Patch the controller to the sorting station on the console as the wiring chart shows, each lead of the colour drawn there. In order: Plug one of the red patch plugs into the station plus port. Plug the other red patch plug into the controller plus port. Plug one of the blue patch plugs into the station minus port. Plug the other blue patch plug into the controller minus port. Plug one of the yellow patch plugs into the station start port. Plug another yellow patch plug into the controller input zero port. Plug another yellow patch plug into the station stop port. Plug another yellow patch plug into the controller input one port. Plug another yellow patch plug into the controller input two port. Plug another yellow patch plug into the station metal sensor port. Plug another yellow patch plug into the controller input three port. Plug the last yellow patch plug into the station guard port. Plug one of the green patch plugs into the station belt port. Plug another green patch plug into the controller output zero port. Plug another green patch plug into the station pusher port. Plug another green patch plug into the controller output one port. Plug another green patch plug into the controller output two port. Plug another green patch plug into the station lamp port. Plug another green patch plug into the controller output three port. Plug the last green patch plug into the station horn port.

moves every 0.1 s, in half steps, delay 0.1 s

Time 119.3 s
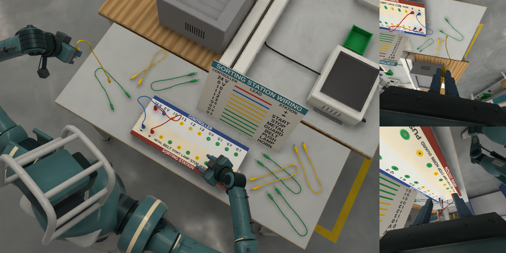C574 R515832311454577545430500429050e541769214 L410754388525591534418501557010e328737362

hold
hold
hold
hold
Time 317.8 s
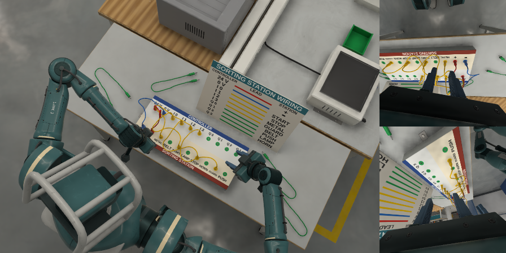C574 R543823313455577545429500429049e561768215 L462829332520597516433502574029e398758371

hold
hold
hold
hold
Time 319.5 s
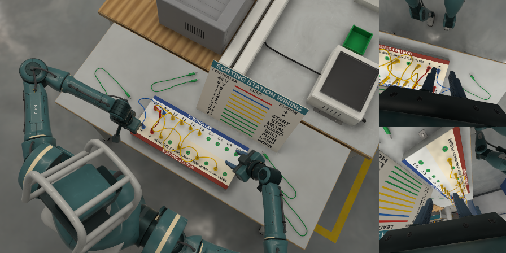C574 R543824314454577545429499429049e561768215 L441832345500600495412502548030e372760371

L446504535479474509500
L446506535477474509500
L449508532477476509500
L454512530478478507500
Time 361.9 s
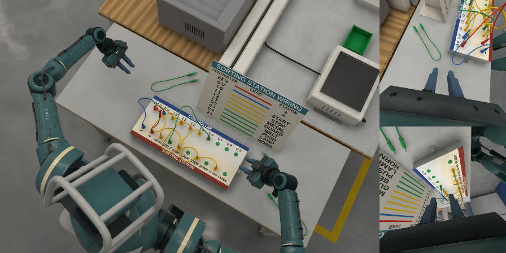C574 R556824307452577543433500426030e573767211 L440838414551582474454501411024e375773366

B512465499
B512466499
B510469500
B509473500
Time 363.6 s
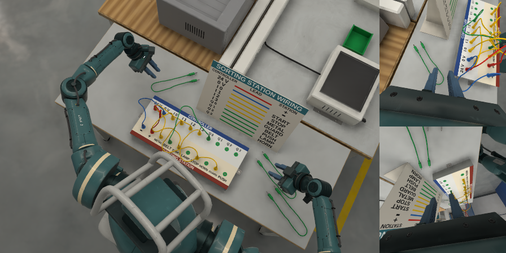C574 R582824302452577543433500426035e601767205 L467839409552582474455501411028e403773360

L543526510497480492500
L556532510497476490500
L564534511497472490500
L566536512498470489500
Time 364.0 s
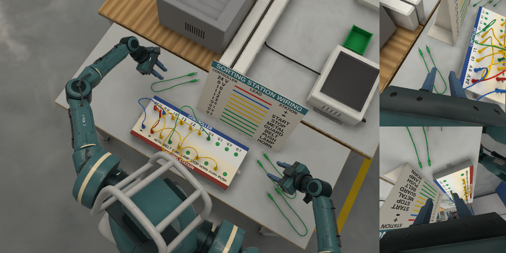C574 R582824302452577543433500426049e601767205 L476844411559578480467501406031e407777361

L565536514498470489500
L563538515498470489500
L565538516501468487500
L563538513501468487500
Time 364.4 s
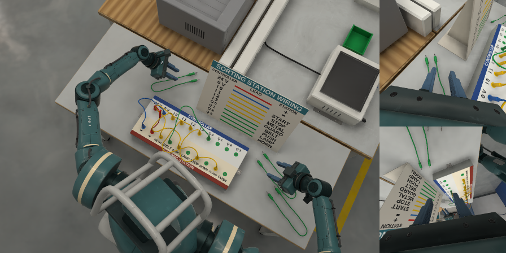C574 R582824302452577543433500426049e601767205 L491853414570572495492501400031e414786361

L564536511500470489500
L557532513502474490500
L547528511501478492500
L531522508500482494500
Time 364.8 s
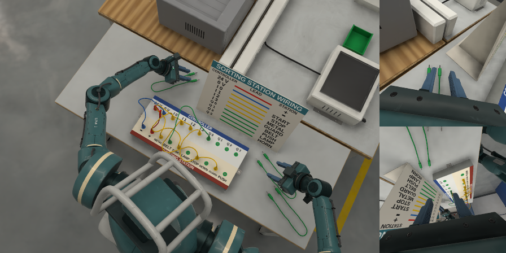C574 R582824302452577543433500426049e601767205 L503860417574567509511501401031e420791360

L519516505501488496500
L507508503
hold
hold
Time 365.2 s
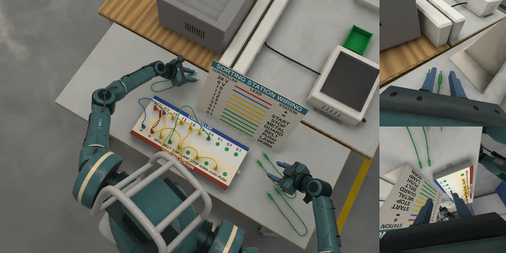C574 R582824302452577543433500426049e601767205 L508864418575564516520501402031e423794359

L500500500
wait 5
L500518500500498500500
L501536498500496500500
L500548496500496500500
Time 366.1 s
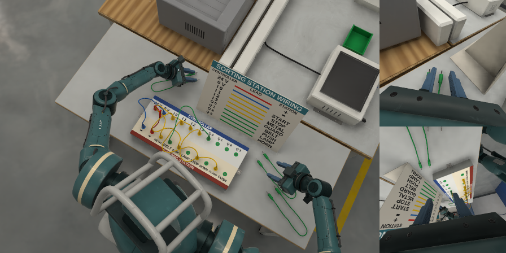C574 R582824302452577543433500426049e601767205 L508866418575564517521501402031e424795358

L499546497501496498500
L499538497
L498524499500498500500
hold
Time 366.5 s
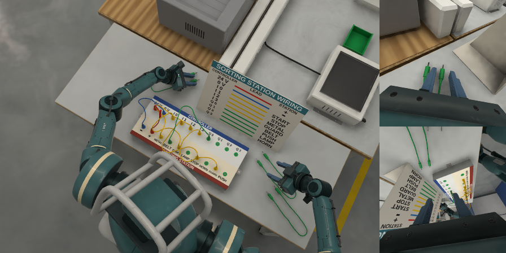C574 R582824302452577543433500426049e601767205 L508875417575564518523501403031e428802355

L500504500
hold
hold
L500502500499500502469
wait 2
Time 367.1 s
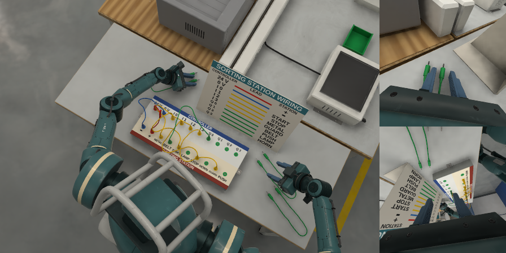C574 R582824302452577543433500426049e601767205 L508875417575564519524501403030e429803355

hold
hold
hold
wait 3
L500492500500502500500
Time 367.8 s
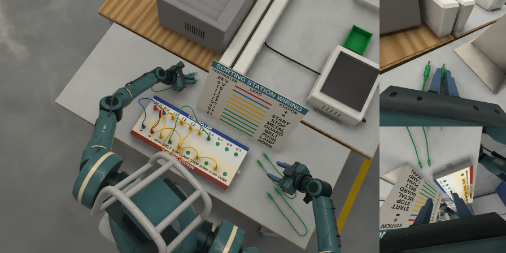C574 R582824302452577543433500426049e601767205 L507875417574564519524501403010e429802355

L498480499499504502500
L494462500500506506500
L489448496499508508500
L485436494498512510500
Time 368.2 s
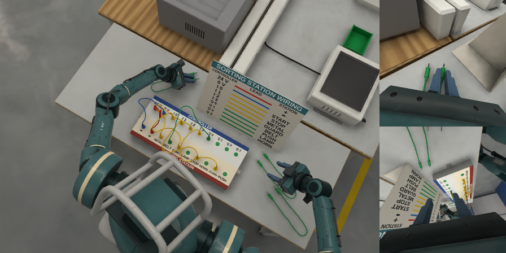C574 R582824302452577543433500426049e601767205 L506868417573567515520501402010e424796358

L481434495498518512500
L478438496499524515500
L476442495498528516500
L475444497499530519500
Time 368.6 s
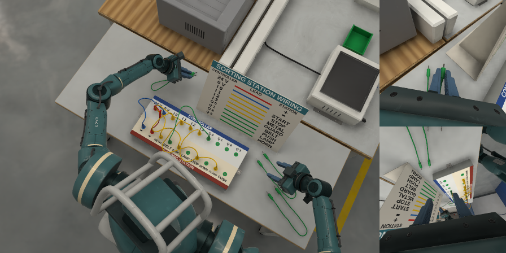C574 R582824302452577543433500426049e601767205 L502856416568573505506502400010e420787361

L475446499502532518500
L475448499502532518500
L475448499502532518500
L475448499504532519500
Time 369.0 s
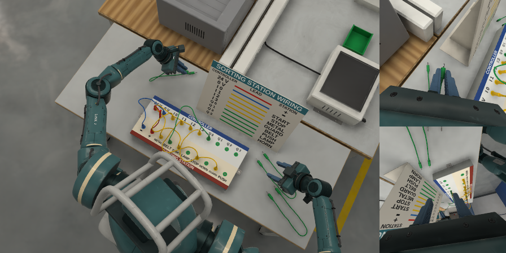C574 R582824302452577543433500426049e601767205 L496842416555583489479502402010e423777364

L475448499506532517500
L475446499506532517500
L474446501506532517500
L474446501507532515500
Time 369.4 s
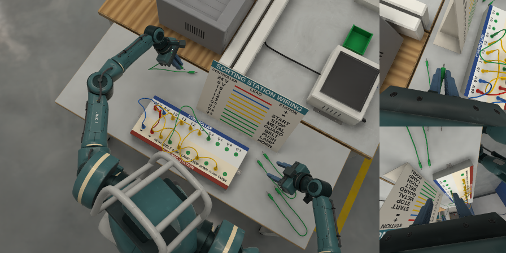C574 R582824302452577543433500426049e601767205 L491832416542589483459502409010e425772364

L474446501509532516500
L474448501511532515500
L473448503511530515500
L473448503512530513500
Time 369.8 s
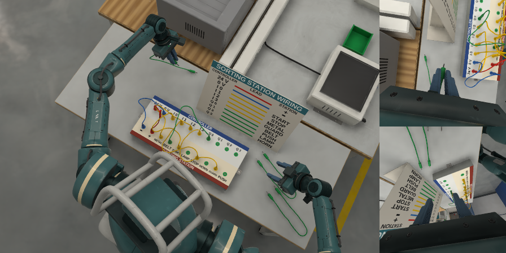C574 R582824302452577543433500426049e601767205 L486821416527594481438502422010e428764365

L473448503512532513500e501460498
L474448501512532513500
L477446500513532511500
L478444496514532509500
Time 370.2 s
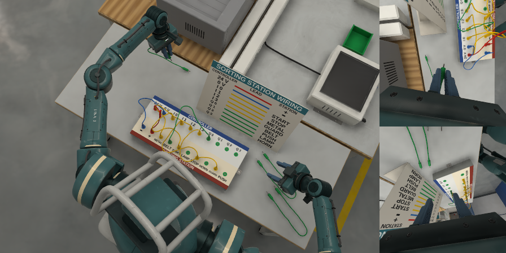C574 R582824302452577543433500426049e601767205 L481809416514598485421502439010e428756364

L481442493514532508500
L483442489512532507500
L484442485512532507500
L484442485515534506500e475462488
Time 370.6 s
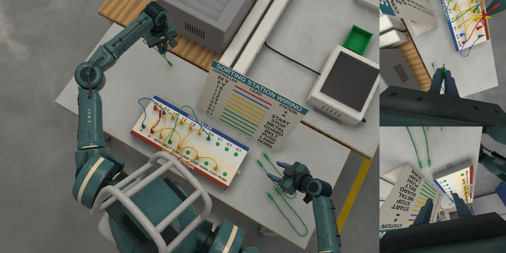C574 R582824302452577543433500426049e601767205 L476796414505600493408502460010e423749363

L484442485515534506500e473462488
L487440484514532503500
L487440484515532501500
L484442485515532501500
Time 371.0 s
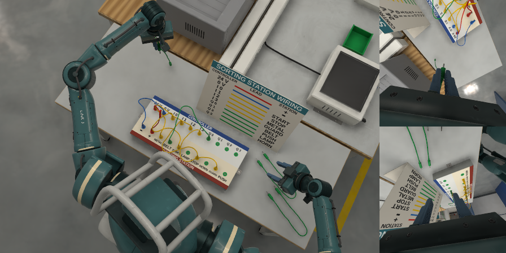C574 R582824302452577543433500426049e601767205 L474783410501600504401502484010e417742361

L484440485515534501500
L486440486515534499500
L484442485515532499500
L485442484515532499500e468480482
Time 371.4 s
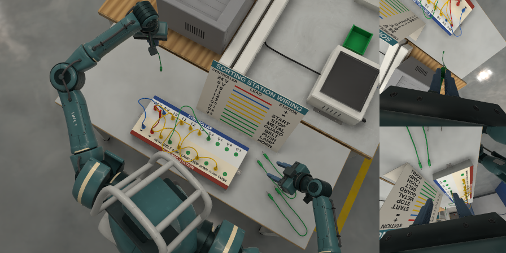C574 R582824302452577543433500426049e601767205 L470770407503599515401502510010e410737358

L487440484516532497500e468480482
L490440486515532495500e470486484
L490442486513534494500e473490486
L490444486513534494500
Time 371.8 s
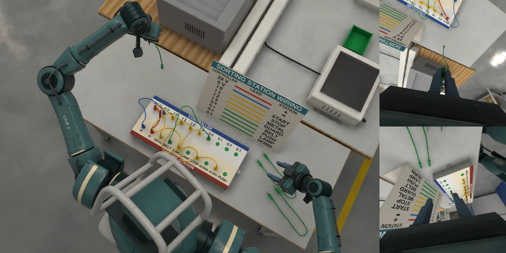C574 R582824302452577543433500426049e601767205 L468757403511596525406502534010e403734354

L491442484513532494500
L490444486513528494500
L493452489511526493500
L496464494507518494500
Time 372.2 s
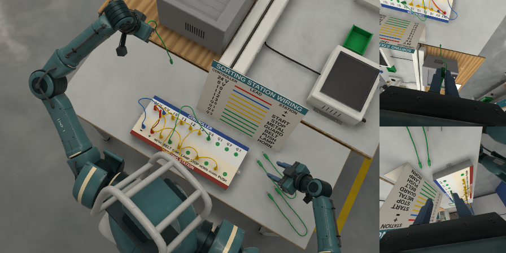C574 R582824302452577543433500426049e601767205 L465745400521593531417501555010e398733351

L497478497503510497500
L498490499503506499500
hold
L500500500
